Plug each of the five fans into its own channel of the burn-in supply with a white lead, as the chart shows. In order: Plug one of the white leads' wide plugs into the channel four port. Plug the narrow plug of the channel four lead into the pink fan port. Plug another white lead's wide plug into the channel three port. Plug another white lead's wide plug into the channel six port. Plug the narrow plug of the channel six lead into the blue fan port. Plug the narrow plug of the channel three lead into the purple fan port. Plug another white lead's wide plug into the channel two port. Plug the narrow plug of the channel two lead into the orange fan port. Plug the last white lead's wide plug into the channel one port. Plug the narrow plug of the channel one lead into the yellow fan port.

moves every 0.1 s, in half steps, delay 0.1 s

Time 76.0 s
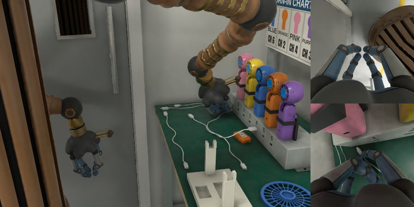C523 R571646572546581536437559449000t500535614i511499678m500493639r489499678e564529465 L432683519513599509582494443015t500518679i518500678m500482679r483500678e328575493

R502506498i508503504r492503505
Ri490503494r510503495
Rt500499505i487503492r513503492
Rr512503492
Ri490503494r509503494
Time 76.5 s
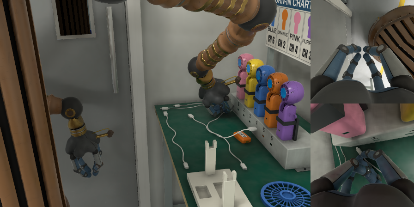C523 R572646573546581536437559449000t500535615i509499676m500493640r491498676e564529465 L432683519513599509582494443015t500518679i518500678m500482679r483500678e328575493

Ri491503494
Rt500499506
Rt500499507r509503494
hold
Ri491502495
hold
Rt500499505r509504494
hold
Ri492502495
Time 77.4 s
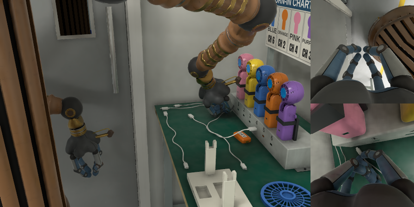C523 R572646573546581536437559449000t500535615i508499675m500493640r491499676e564529465 L432683519513599509582494443015t500518679i518500678m500482679r483500678e328574493

R498500496
R496486496500502502500t500499506
R491470495500506502500t500499507
R483458492500516500500i492499495r509501494
R473454489500526500500e486482524
R466454487500532500500e481482528
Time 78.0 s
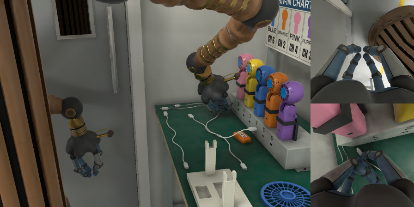C523 R570641572548581534434559453000t500535615i509502675m500493639r491502676e565526466 L432683519513599509582494443015t500518679i518500678m500482679r483500678e328574493

R468454487500534498500e477484531
R472454487498532498500
R478452486498532500500
R484456486498530500500
R489458487500528500500
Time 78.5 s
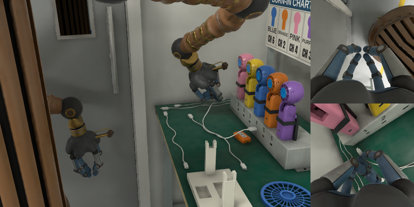C523 R563629568556581518423558475000t500535615i509501676m500493640r491501675e561522472 L432683519513599509582494443015t500518679i518500678m500482679r483500678e328574493

R491464491500524500500
R493472493498518498500
R495484494
R498494496500504500500
hold
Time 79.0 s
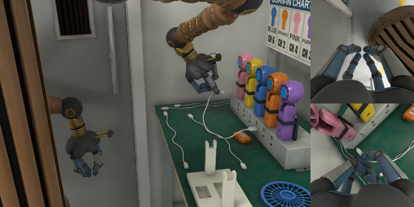C523 R560621566558581508420559489000t500535615i509501676m500493640r491501675e559519474 L432683519513599509582494443015t500518679i518500678m500482679r483500678e328574493

R502500496500500500500
hold
hold
hold
R522496500
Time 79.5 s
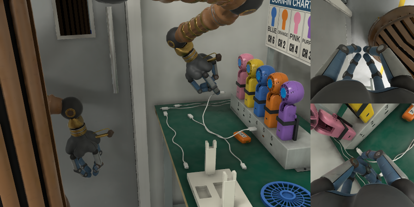C523 R561621566558581507420558489000t500535615i509501676m500493639r491501675e559520474 L432683519513599509582494443015t500518679i518500678m500482679r483500678e328574493

R542496502500502502500
R548496501500502504500e509496493
R538498500
R528496499
R516498498
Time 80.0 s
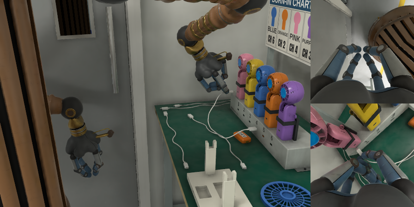C523 R571621567557582506419557490000t500535615i509501676m500493640r491501675e561519472 L432683519513599509582494443015t500518679i518500678m500482679r483500678e328574493

R508498499500500500500
hold
hold
hold
R504498496
R506498495
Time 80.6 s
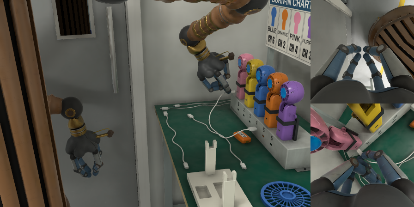C523 R572621567557582506418557490000t500535615i509501676m500493639r491501675e561519472 L432683519513599509582494443015t500518679i518500678m500482679r483500678e328574493

R506498497
hold
R502500498
R500502498
R500502500
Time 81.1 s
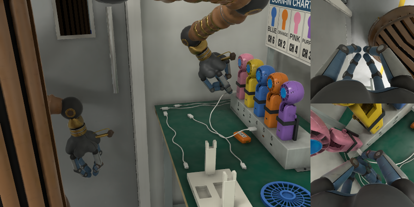C523 R574621567557582506418557490000t500535615i509501676m500493640r491501675e561519472 L432683519513599509582494443015t500518679i518500678m500482679r483500678e328574493

R500502500
R502502500
hold
R502500500
R502502500
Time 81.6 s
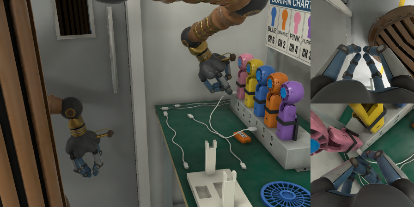C523 R574622568557582506418557490000t500535615i509501676m500493639r491502675e561520472 L432683519513599509582494443015t500518679i518500678m500482679r483500678e328574493

R502500498
R504496498
R506494497
R506494495
hold
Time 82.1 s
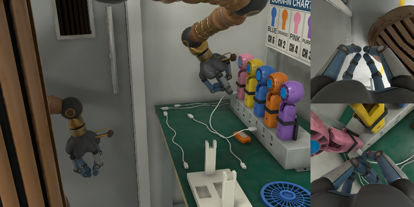C523 R574622568557582506418557490000t500535615i509502676m500493640r491503675e561520472 L432683519513599509582494443015t500518679i518500678m500482679r483500678e328574493

hold
R504498498
hold
Ri506500501r494500501
Rt500499505
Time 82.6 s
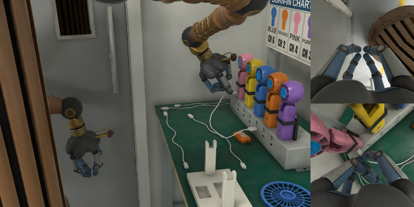C523 R575622568556582506418557490000t500535615i509503676m500493640r491503675e561520472 L432683519513599509582494443015t500518679i518500678m500482679r483500678e328575493

hold
Ri506499500r494499500
Ri507498501r493498501
Rt500499506i508498502r492497503
Rt500499507
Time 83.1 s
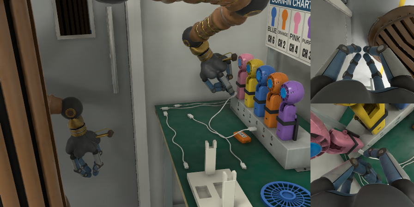C523 R575622568557582506418557490000t500535614i518501676m500493639r482502676e561520472 L432683519513599509582494443015t500518679i518500678m500482679r483500678e328574493

Ri503499502
hold
hold
Rt500499505
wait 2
R496508496503500488500
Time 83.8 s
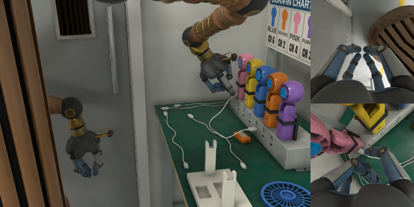C523 R575622568557582506418557490000t500535615i522500679m500493640r478500679e561520472 L432683519513599509582494443015t500518679i518500678m500482679r483500678e328574493

R490518497503500475500t500499506
R486522498503500472500t500499507
R488520497503498472500
R487520495503498474500e461520528
R489514495504498477500
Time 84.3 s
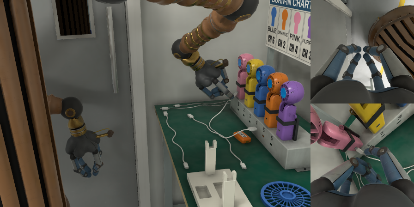C523 R573626568571570508431572491000t500535615i522500679m500493639r478500679e555524477 L432683519513599509582494443015t500518679i518500678m500482679r483500678e328574493

R494506497t500499505
hold
hold
hold
R504502496t500499506
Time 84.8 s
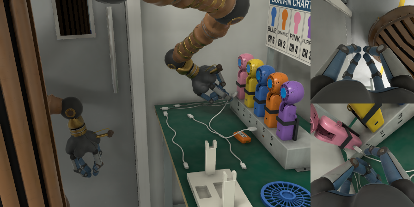C523 R572628567578562510439578492000t500535615i522500679m500493640r478500679e551526480 L432683519513599509582494443015t500518679i518500678m500482679r483500678e328575493

R508504495t500499507
R510506495
R510506495
R510506495
R508504495t500499505
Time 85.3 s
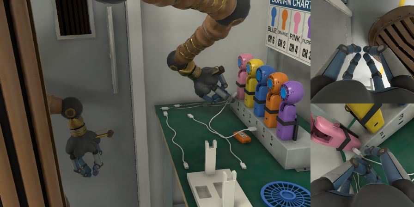C523 R575630567578562510439578492000t500535615i522500679m500493640r478500679e551527479 L432683519513599509582494443015t500518679i518500678m500482679r483500678e328575493

hold
R502498498
hold
R500498498t500499506
Rt500499507i494500500r506500500
hold
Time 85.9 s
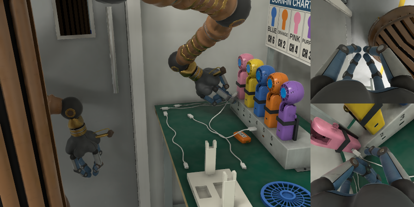C523 R576630567578562510438578492000t500535614i522500679m500493639r478500679e551528479 L432683519513599509582494443015t500518679i518500678m500482679r483500678e328574493

Ri494500500r506500500
Ri494500499r506500499
Rt500499505i494500499r506500499
Ri493500498r507500499
Ri492500498r507500498
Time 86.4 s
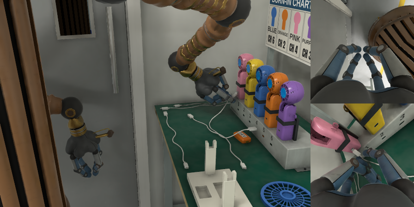C523 R576630567578562510438578491000t500535615i514500679m500493640r486500678e551528479 L432683519513599509582494443015t500518679i518500678m500482679r483500678e328575493

Ri493500497r507500497
Rt500499506i493500497
Rt500499507i490500495r510500495
Ri490500495
Ri489500494r510499496
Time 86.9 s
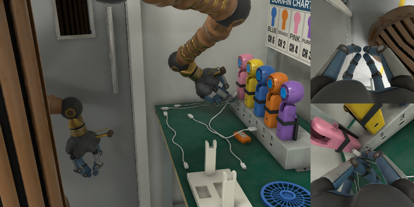C523 R576630567578562510438578491000t500535615i509500678m500493639r490500678e551528479 L432683519513599509582494443015t500518679i518500678m500482679r483500678e328575493

Ri487500492r511499494
R498496498t500499505r512498493
R496488498499500506500r513498492
R494478499498500514500
R496476498498502518500
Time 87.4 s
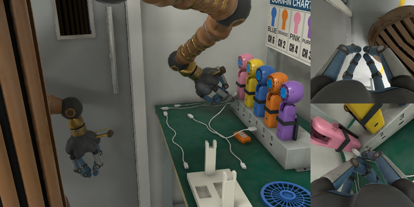C523 R575630567577564510437577491000t500535615i509500678m500493640r491500678e552527478 L432683519513599509582494443015t500518679i518500678m500482679r483500678e328575493

R500476498498502518500t500499506i495500497r505500497
R500478498498500518500t500499507i492499495r507499495
R502480500498500518500i489499493r509498494
R504482500500500516500i487498492r512497493
R504484500499500514500i487497492r513496492
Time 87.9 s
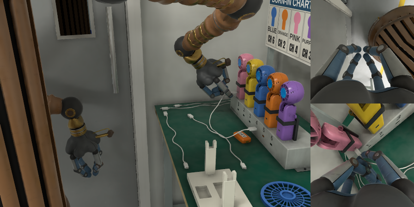C523 R574625567565576508425565490000t500535615i508501677m500493639r491501678e558522474 L432683519513599509582494443015t500518679i518500678m500482679r483500678e328575493

R502488498t500499505r513495492
Ri493499496r508498495e498494504
R502498498i498501499r504501498
Ri499502499r503502498
Rt500499506i499501499r503502499
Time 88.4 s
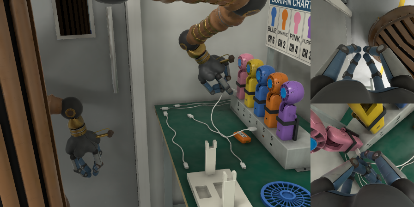C523 R574623567560580508421560490000t500535615i506499676m500493640r492498677e560520473 L432683519513599509582494443015t500518679i518500678m500482679r483500678e328575493

Rt500499507
hold
Ri497500499r503500498
hold
Rt500499505
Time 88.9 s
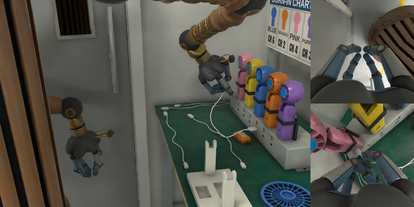C523 R574623567560580508421560490000t500535615i508500677m500493640r492500678e560520473 L432683519513599509582494443015t500518679i518500678m500482679r483500678e328575493

hold
hold
R500502498
R500508498t500499506
R502508498t500499507
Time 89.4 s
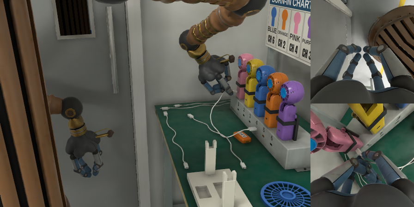C523 R574623567560580508421560490000t500535615i508500677m500493640r491500678e560520473 L432683519513599509582494443015t500518679i518500678m500482679r483500678e328575493

R508502499
R510496499
R512496499
R512496499t500499505
R510498499
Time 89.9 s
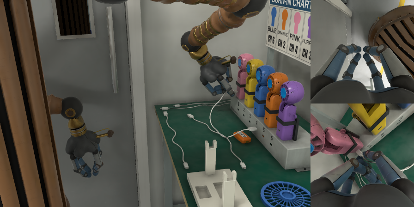C523 R576624568560580507421560489000t500535615i508500677m500493640r491500678e560521473 L432683519513599509582494443015t500518679i518500678m500482679r483500678e328575493

R506498497
hold
Rt500499506
Rt500499507
Ri503500501r498500500
Ri506500501r494500501
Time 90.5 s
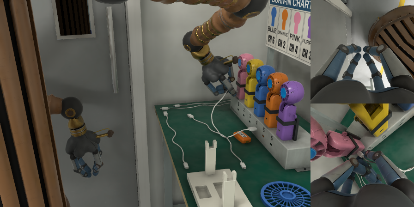C523 R578624568560580508421560490000t500535615i508500677m500493639r491500678e560521472 L432683519513599509582494443015t500518679i518500678m500482679r483500678e328575493

Ri506500501r494500501
R500498498t500499505i506500501r494500501
Ri506500500r494500500
Ri506500500r494500500
Ri506500500r493500500
